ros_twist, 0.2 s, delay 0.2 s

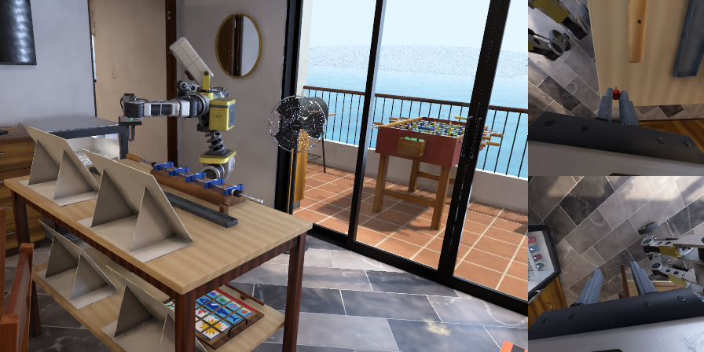R 301 -329 188, 0 0 -100, -97 25 1, 50. L 376 224 144, 0 0 -100, 71 71 0, 13. Base. Camera -705 2209 610, 16 -94 -29, -98 -18 5

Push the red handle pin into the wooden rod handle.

right_twist: {linear: {x: 0.002, y: 0.003, z: 0.000}, angular: {x: 0.00, y: 0.00, z: 0.00}}
right_gripper: {position: 0.050}
left_twist: {linear: {x: -0.003, y: 0.006, z: -0.003}, angular: {x: 0.00, y: 0.00, z: 0.00}}
left_gripper: {position: 0.000}
cmd_vel: {linear: {x: -0.001, y: 0.000}, angular: {z: 0.42}}
